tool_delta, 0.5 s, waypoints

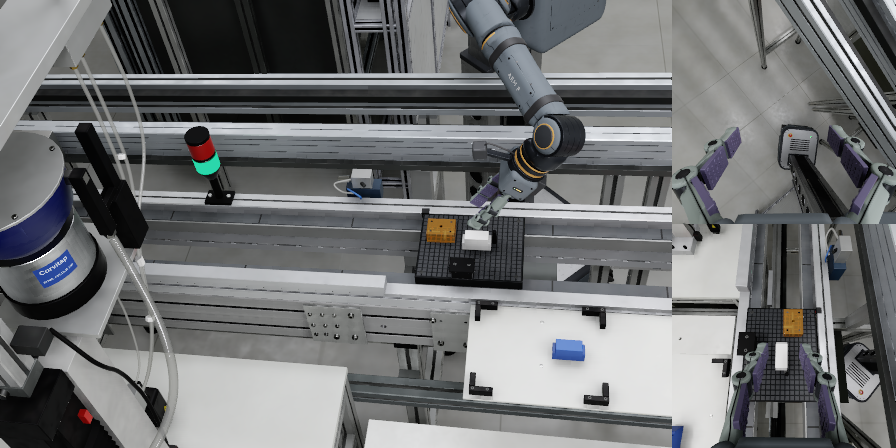R 98 1135 999, -56 82 11, 18 0 98, 42. L 810 1064 1576, 13 94 -32, -73 -13 -68, 106. Camera 1261, -11 75 66, 99 15 0

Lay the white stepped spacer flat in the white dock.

R463496558501500501500 L500500500500500500500
